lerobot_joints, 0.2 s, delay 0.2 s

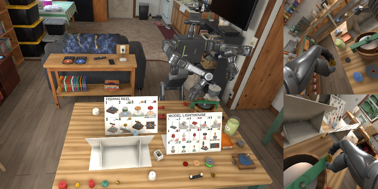R joints 93 7 -110 76 73 -99 138, 510 -67 210, 1 -2 -100, 36 -93 2, 33, tips 15 22 124, 24 70 125, 6 72 125, -10 41 59, -22 40 54. L joints 96 62 -84 126 64 -84 67, 422 247 354, 2 0 -100, -100 -5 -2, 19, tips 15 -29 124, 23 -63 125, 6 -62 125, -10 -43 56, -22 -42 51. Torso joints 380. Base. Camera 1710 -743 1161, -80 15 -58, 14 99 6
{"right_j1.pos": 92.9, "right_j2.pos": 6.8, "right_j3.pos": -110.3, "right_j4.pos": 75.9, "right_j5.pos": 72.6, "right_j6.pos": -99.3, "right_j7.pos": 138.3, "right_grip.pos": 35, "right_thumb_x.pos": 14.8, "right_thumb_y.pos": 22.4, "right_thumb_z.pos": 123.9, "right_index_x.pos": 23.9, "right_index_y.pos": 69.8, "right_index_z.pos": 124.9, "right_middle_x.pos": 6.4, "right_middle_y.pos": 71.5, "right_middle_z.pos": 125.1, "right_ring_x.pos": -10.3, "right_ring_y.pos": 41.1, "right_ring_z.pos": 59.3, "right_little_x.pos": -21.8, "right_little_y.pos": 39.7, "right_little_z.pos": 54.3, "left_j1.pos": 96.2, "left_j2.pos": 61.6, "left_j3.pos": -83.7, "left_j4.pos": 126.0, "left_j5.pos": 64.3, "left_j6.pos": -83.9, "left_j7.pos": 67.3, "left_grip.pos": 20, "left_thumb_x.pos": 15.0, "left_thumb_y.pos": -28.5, "left_thumb_z.pos": 124.1, "left_index_x.pos": 23.4, "left_index_y.pos": -62.7, "left_index_z.pos": 125.1, "left_middle_x.pos": 6.2, "left_middle_y.pos": -62.3, "left_middle_z.pos": 125.3, "left_ring_x.pos": -10.3, "left_ring_y.pos": -42.9, "left_ring_z.pos": 55.9, "left_little_x.pos": -22.1, "left_little_y.pos": -41.9, "left_little_z.pos": 50.9, "t1.pos": 379.7, "forward.pos": 0.0, "left.pos": 0.0, "turn_left.pos": 0.0}

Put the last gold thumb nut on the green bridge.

{"right_j1.pos": 97.1, "right_j2.pos": 21.9, "right_j3.pos": -114.4, "right_j4.pos": 98.6, "right_j5.pos": 54.3, "right_j6.pos": -73.3, "right_j7.pos": 106.4, "right_grip.pos": 34, "right_thumb_x.pos": 14.9, "right_thumb_y.pos": 22.9, "right_thumb_z.pos": 123.9, "right_index_x.pos": 23.8, "right_index_y.pos": 70.0, "right_index_z.pos": 124.9, "right_middle_x.pos": 6.4, "right_middle_y.pos": 71.1, "right_middle_z.pos": 125.1, "right_ring_x.pos": -10.2, "right_ring_y.pos": 40.8, "right_ring_z.pos": 64.4, "right_little_x.pos": -20.9, "right_little_y.pos": 38.8, "right_little_z.pos": 59.5, "left_j1.pos": 96.2, "left_j2.pos": 61.6, "left_j3.pos": -83.6, "left_j4.pos": 125.9, "left_j5.pos": 64.3, "left_j6.pos": -83.9, "left_j7.pos": 67.2, "left_grip.pos": 4, "left_thumb_x.pos": 16.5, "left_thumb_y.pos": -42.5, "left_thumb_z.pos": 120.1, "left_index_x.pos": 22.2, "left_index_y.pos": -55.0, "left_index_z.pos": 122.5, "left_middle_x.pos": 5.9, "left_middle_y.pos": -57.2, "left_middle_z.pos": 123.0, "left_ring_x.pos": -10.5, "left_ring_y.pos": -43.2, "left_ring_z.pos": 55.8, "left_little_x.pos": -21.5, "left_little_y.pos": -41.5, "left_little_z.pos": 51.3, "t1.pos": 379.6, "forward.pos": 0.1, "left.pos": 0.0, "turn_left.pos": 0.0}
